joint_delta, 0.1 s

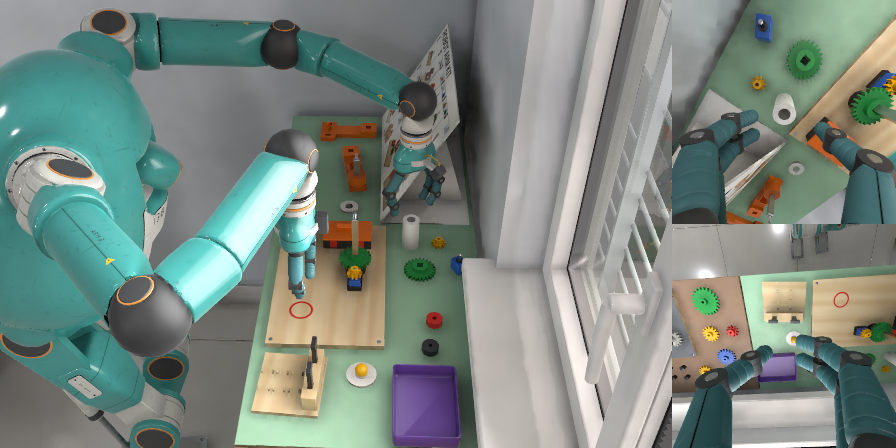R joints 84 85 -49 124 101 -96 -21, 397 -270 262, 0 0 -100, 13 99 0, 25, tips 0 -21 145, 12 21 146, -12 21 146. L joints 99 30 -76 51 -92 83 -110, 625 85 116, 0 0 -100, -88 -47 0, 61, tips 0 43 146, 12 -36 147, -12 -35 147. Torso joints 436. Base. Camera 414 -1147 1114, 3 76 -65, 100 -7 -3

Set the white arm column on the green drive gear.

R500500500500500500500501t500500500i500500500m500500500 L488494495495493484499489t500492500i500505499m500504499 B500500500
